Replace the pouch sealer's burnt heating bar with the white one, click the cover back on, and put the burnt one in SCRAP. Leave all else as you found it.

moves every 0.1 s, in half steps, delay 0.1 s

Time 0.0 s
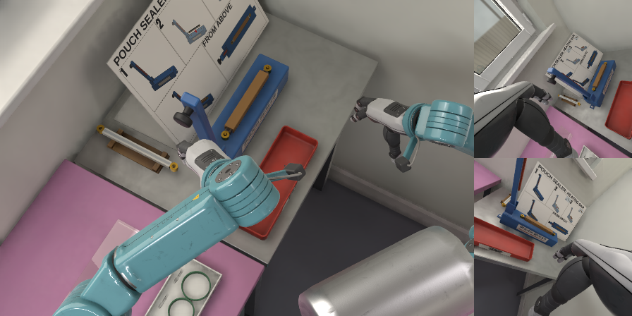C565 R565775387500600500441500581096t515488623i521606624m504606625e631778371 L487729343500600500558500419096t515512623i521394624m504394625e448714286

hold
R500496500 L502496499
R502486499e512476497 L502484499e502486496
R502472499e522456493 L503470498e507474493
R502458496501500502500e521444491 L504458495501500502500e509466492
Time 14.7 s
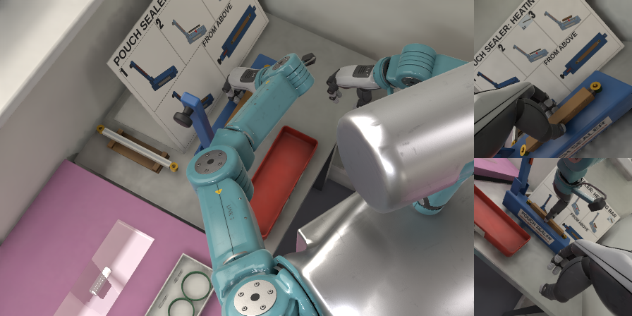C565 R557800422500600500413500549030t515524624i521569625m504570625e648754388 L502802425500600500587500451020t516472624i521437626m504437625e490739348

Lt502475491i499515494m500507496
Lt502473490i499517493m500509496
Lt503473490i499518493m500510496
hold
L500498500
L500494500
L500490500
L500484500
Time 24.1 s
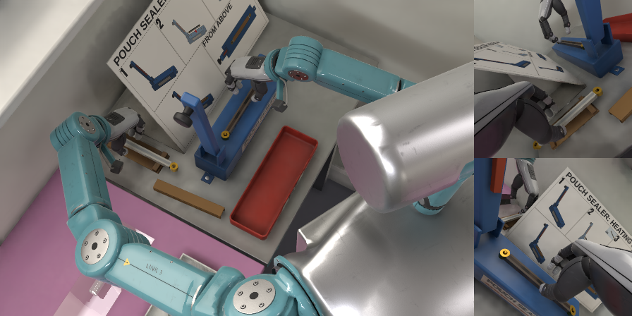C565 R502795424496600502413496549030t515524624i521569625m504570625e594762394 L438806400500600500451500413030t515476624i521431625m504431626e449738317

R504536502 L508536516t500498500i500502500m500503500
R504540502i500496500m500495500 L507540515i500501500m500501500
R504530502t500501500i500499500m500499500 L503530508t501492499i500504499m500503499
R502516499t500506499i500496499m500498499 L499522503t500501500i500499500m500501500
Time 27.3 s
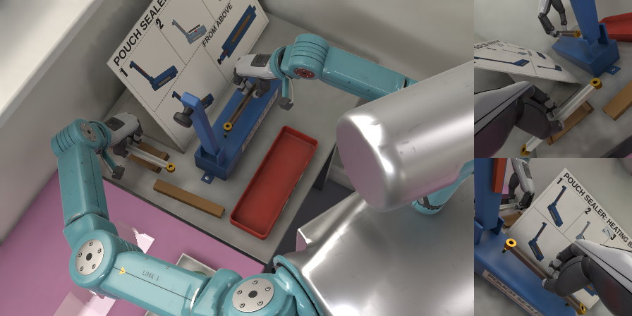C565 R508794425497600502413496549009t515534624i520558626m504558625e599763395 L440806394500600499456499410009t516466624i522442625m505442625e444739307

R602498496499500498500 L553490416500468500500
R611506495 L567488412501466497500
R611512495498500497500 L576488418501466497500
R608520495 L587492432499468498500
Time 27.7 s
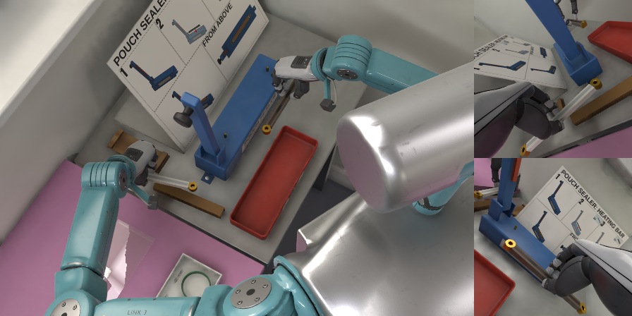C565 R528794423497600501413497549009t515534624i520558626m504558625e615764393 L451804378499600500476499403009t516466624i522442625m505442625e439738288

R604528495498500497500 L596496450499472498500
R598534497 L604500466501474497500
R587536499 L606500480502476499500
R565530498499500498500 L607498493500476500500
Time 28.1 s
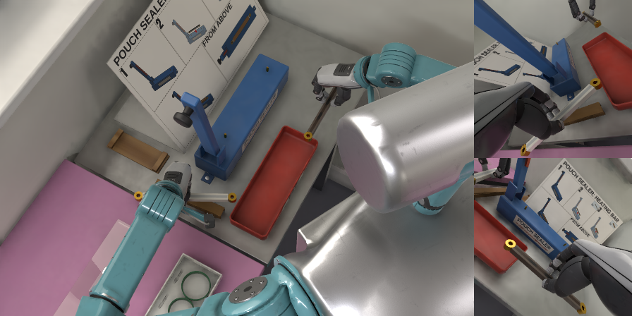C565 R552801422499600500413499550009t515534624i520558626m504558625e642758387 L474804367500600500499500400009t516466624i522442625m505442625e444744277

R544522498 L607496507500474500500
R523512499501500497500 L596492527500470500500
L585488543500466500500e570566579
L576484563498464501500
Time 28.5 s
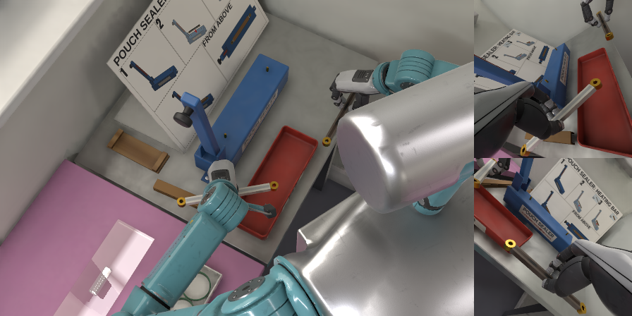C565 R558804422500600501413500549009t515534624i520558626m504558625e647755386 L495802371500600500521500402009t516466624i522442625m505442625e457760288

L570482576498464501500
L560484585500464500500
L549488592501464502500
L539492598501464502500
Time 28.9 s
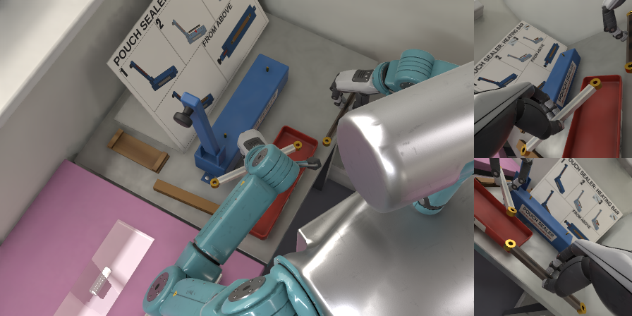C565 R558804422500600500413500549009t515534624i520558626m504558625e647755386 L507799386500600499544499410009t516466624i522442625m505442625e471766305

L528494603500464500500e578480600
R500500500498500501500 L512494600500464500500e555462597
L494494594501464502500e532444594
L470494583503464501500e512436582
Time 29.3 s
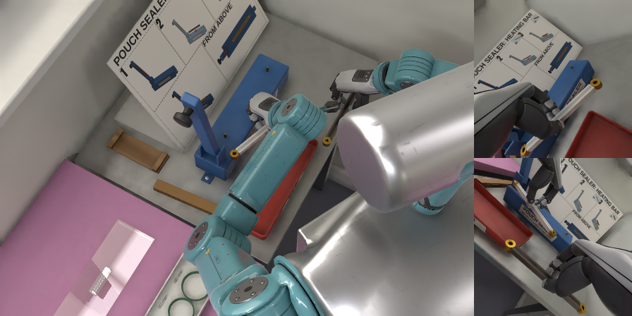C565 R558804422500600500413500549009t515534624i520558626m504558625e647755386 L513798408500600499567499426009t516466624i522442625m505442625e488762326

L454492570503464501500e504436566
L451492553502470499500e502444551
L457496540502476499500e503454538
L472504523500486500500e501472523
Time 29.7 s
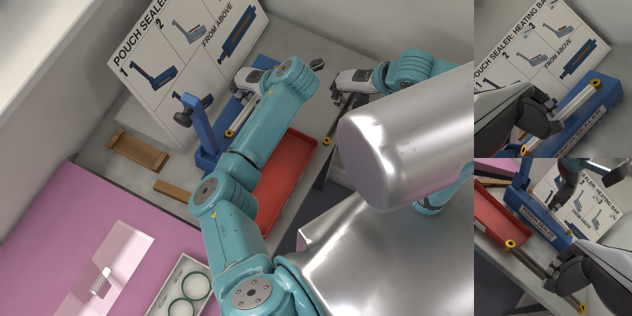C565 R558804422500600500413500549009t515534624i520558626m504558625e647755386 L504797422500600499583499444009t516466624i522442625m505442625e491749341

L487512509501494502500e499488510
L495508503
L498502501
hold
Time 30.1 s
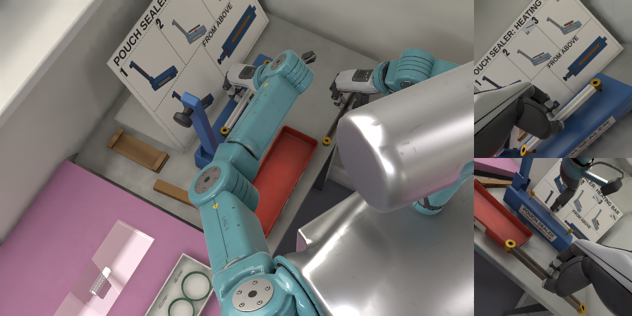C565 R558804422500600500413500549009t515534624i520558626m504558625e647755386 L501798424499600500586500448009t516466624i522442625m505442625e491745344

hold
hold
L502502499e494496502
L501508497499500498500e492494503
L497512499e495494503
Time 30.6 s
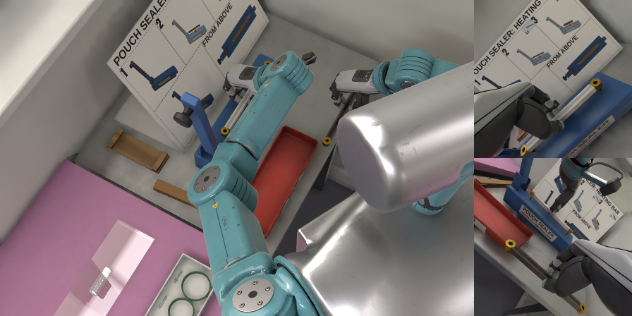C565 R558804422500600500413500549009t515534624i520558626m504558625e647755386 L502799423500600499585500448009t516466624i522442625m505442625e491745345

L498512501e498496501
L500512500e499496503
L499512498e497496502
L499508498e497494502
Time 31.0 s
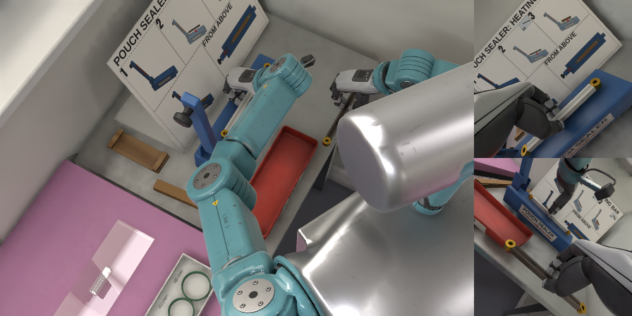C565 R558804422500600500413500549009t515534624i520558626m504558625e647755386 L501802424500600499586500448009t516466624i522442625m505442625e490744345

hold
hold
hold
L499504498
L499506498t501489497i499507498m500505498e497496502
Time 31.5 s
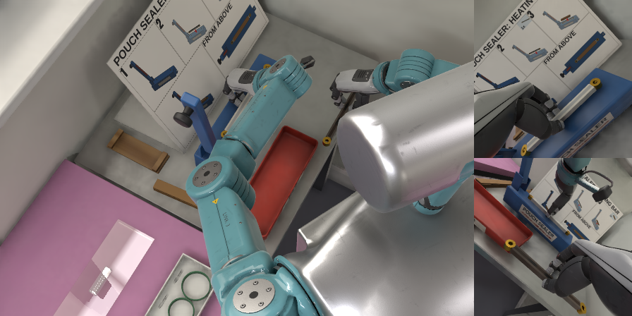C565 R558804422500600500413500549009t515534624i520558626m504558625e647755386 L501802424500600499586499448009t516466624i522442625m505442625e490743345

Lt500496499i500503499m500502499e493492504
Lt500501500i500499500m500499500
Lt500501500
Lt500502500i500498500m500498500
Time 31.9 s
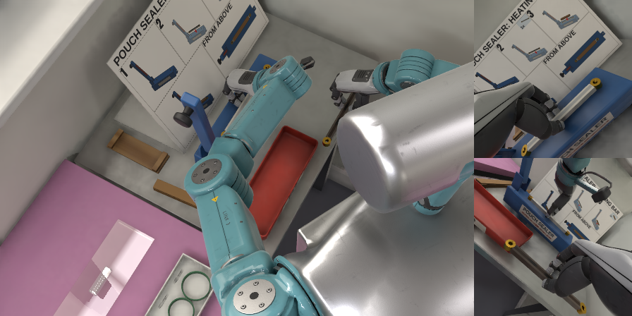C565 R558804422500600500413500549009t515534624i520558626m504558625e647755386 L501803423500600499585500448012t516467624i522441625m505441625e489742346

hold
L500500500t499502500i500498500m500498500
L501480497t499508500i500491500m500490500e484484505
L500460493500502500500t499505500i499494500m500495500e468474506
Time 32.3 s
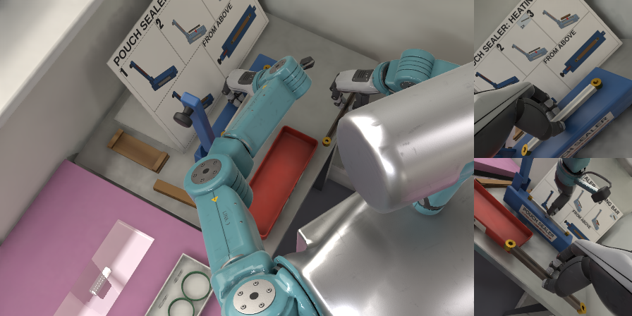C565 R558804422500600500413500549009t515534624i520558626m504558625e647755386 L501803423500600499586499448016t516469624i522439625m505439625e488741346

L501458476500512500500t499507500i499493500m500493500e449484490
L503470453500522500500t500507500i500493500m500493500e434502471
L506480435500530500500t500505500i500494500e424510456
L506486425500534500500t500503500e424508449
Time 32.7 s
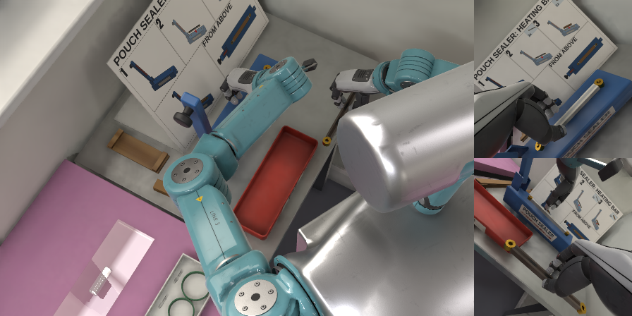C565 R558804422500600500413500549009t515534624i520558626m504558625e647755386 L501795418500600500581500441032t515477624i521430625m505430625e479739344

L507490422499536498500
L507492422497536499500
L505498423497538499500
L506502425500538500500
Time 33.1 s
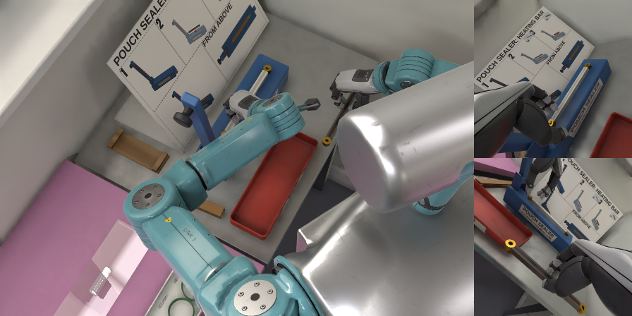C565 R558804422500600500413500549009t515534624i520558626m504558625e647755386 L503793399500600500560500420038t515480624i521427625m505427625e460741330

L505504426500536500500e448494445
L500506426499536498500e450488444
L490510428497536499500e449484435
L478514429497536499500e448482426
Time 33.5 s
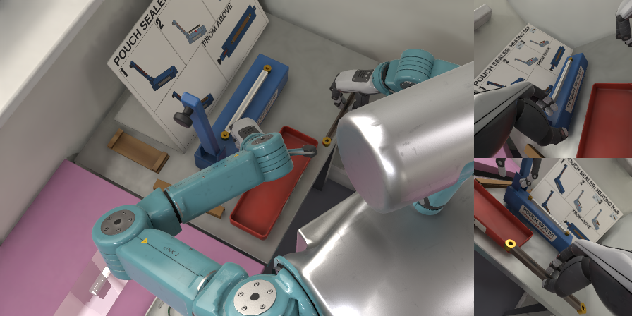C565 R558804422500600500413500549009t515534624i520558626m504558625e647755386 L503793385500600500540500408038t515480624i521427625m505427625e452740321

L467518433499536498500e447476418
L457520437500536500500m499500500e451468413
L446518442500536500500e455458408
L438516447499536498500e462450408
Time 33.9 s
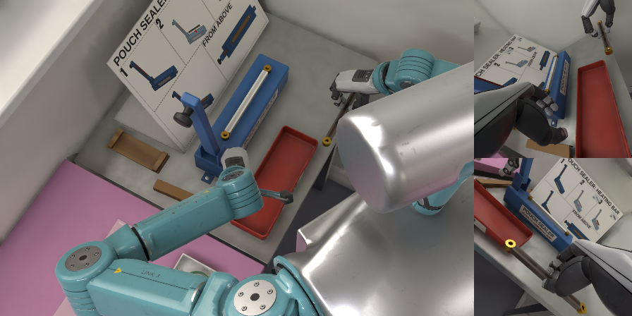C565 R558804422500600500413500549009t515534624i520558626m504558625e647755386 L496797371500600500513500401038t515480624i521427625m504427625e441735304

L427516461499536498500e470446420
L423516476499536498500e478446440
L435518502499536498500e485454481
L450518525500534500500e491464520
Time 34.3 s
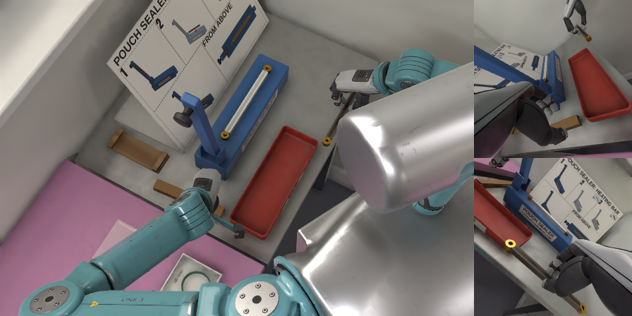C565 R558804422500600500413500549009t515534624i520558626m504558625e647755386 L481801362500600499486499401038t515480624i521427625m504427625e434724287

L461520539500534500500e495464551
L468522542500530500500e498462568
L478524533500520500500
L489524516500510500500
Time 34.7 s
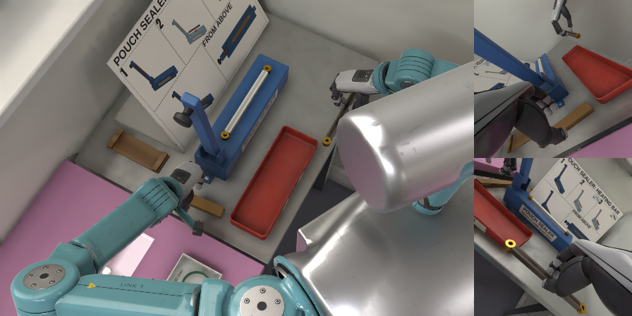C565 R558804422500600500413500549009t515534624i520558626m504558625e647755386 L472805369500600500462500407038t515480624i521427625m504427625e433716296

L496516505
hold
hold
hold
